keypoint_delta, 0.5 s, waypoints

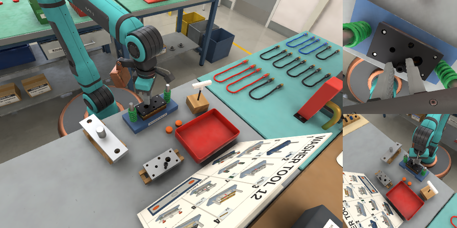R -60 501 479, 0 100 0, -19 0 -98, 21. Camera 575, 5 77 63, 100 -6 0

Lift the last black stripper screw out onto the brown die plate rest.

R500500500498500489503500512
